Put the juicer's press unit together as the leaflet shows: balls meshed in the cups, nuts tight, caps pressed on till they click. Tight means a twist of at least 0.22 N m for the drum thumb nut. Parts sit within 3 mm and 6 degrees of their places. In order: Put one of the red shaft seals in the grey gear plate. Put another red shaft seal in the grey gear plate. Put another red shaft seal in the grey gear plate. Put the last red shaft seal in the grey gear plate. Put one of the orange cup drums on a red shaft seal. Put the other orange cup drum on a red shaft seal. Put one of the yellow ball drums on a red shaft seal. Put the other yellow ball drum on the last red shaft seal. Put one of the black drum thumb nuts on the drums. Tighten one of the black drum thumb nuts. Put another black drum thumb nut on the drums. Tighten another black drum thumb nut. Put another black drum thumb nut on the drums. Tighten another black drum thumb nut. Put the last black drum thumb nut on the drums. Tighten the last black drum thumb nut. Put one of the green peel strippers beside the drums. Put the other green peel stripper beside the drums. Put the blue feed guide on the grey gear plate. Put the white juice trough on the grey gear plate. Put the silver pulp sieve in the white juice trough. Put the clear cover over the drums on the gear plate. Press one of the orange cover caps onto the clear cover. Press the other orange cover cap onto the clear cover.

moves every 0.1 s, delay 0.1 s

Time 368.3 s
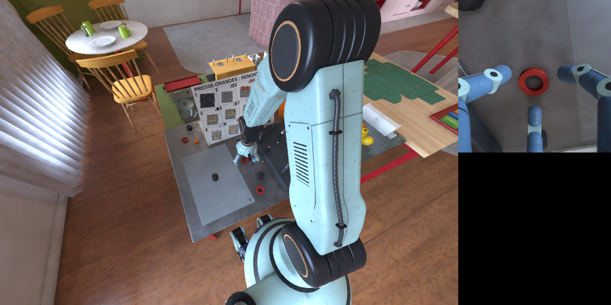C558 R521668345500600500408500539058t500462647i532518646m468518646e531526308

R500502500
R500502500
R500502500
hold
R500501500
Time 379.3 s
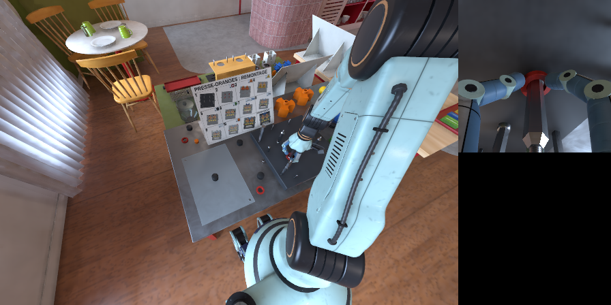C558 R577659345500600500408500462027t500479646i519511645m482512645e557522305

Rt500508497i492495496m508494496
Rt500508497i491495496m509494496
Rt500509496m510493495
hold
Rt500504498i495497497m506496497
Rt500494500i504502500m496501500
Rt500485501i512507501m488506501
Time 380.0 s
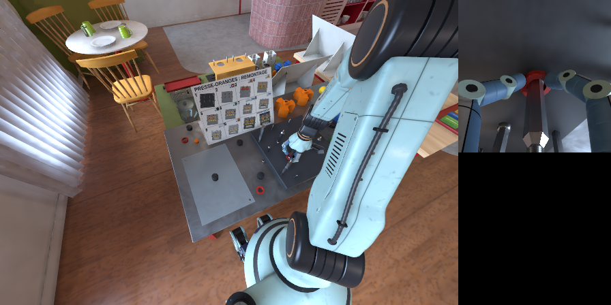C558 R577659345500600500407500462027t500479646i519511645m482512646e557522305

Rt500484501i514508501m486507501
Ri511506501
hold
Rt500499500m498501500
hold
hold
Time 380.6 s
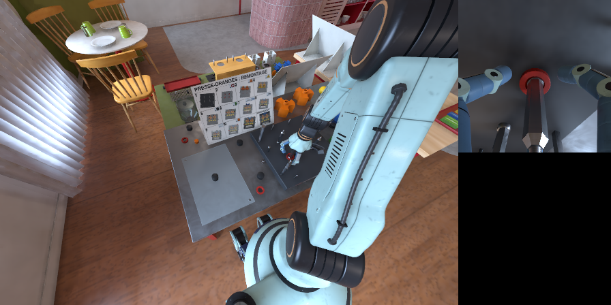C558 R577659345500600500408500462058t500463647i532518646m468519646e557522305

R500493500
R500485500
R500476499
R500470499
R500462500
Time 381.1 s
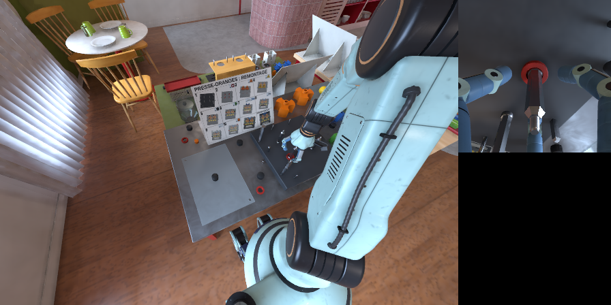C558 R577651345500600500407500462058t500463647i532518646m468519646e556519300

R500456500
R499454500
R496457500
R484465501
R470476502
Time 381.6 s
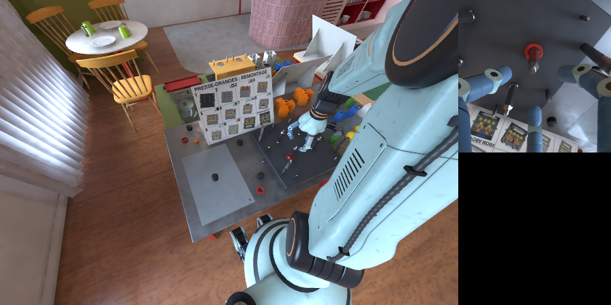C558 R575628345500600501407500462058t500463647i532518646m468519646e550510284

R460488502499499500500
R454496501500498500500
R452500501
R452501501500499501500
R453501501500498501500
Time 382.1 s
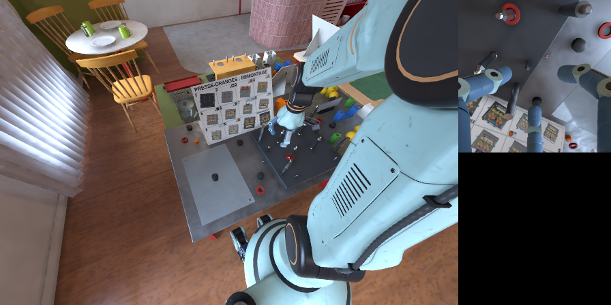C558 R552623346501600500408501460058t500463647i532518646m468519646e545508277

R454501501
R455500500500499501500
R454500500499498501500
R455501501
R454501502500499501500
